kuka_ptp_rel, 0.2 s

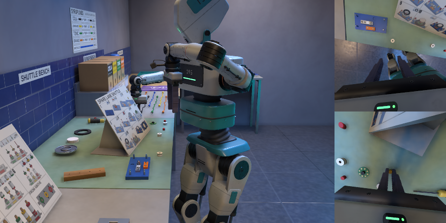R joints 109 127 -118 128 -106 88 123, 190 -495 19, 0 0 -100, 88 -48 0, 12. L joints 114 26 -86 124 -63 90 -96, 279 59 229, -1 0 -100, -26 -97 0, 54. Torso joints 386. Base. Camera 1031 1238 565, -51 -83 -24, -85 52 -1

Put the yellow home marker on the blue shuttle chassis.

R: PTP_REL {A1 -0.45, A2 0.06, A3 4.22, A4 1.06, A5 2.57, A6 3.00, A7 0.11}
R: GRIP(0.3)
L: PTP_REL {A1 0.00, A2 0.05, A3 0.01, A4 0.06, A5 0.00, A6 -0.01, A7 0.01}
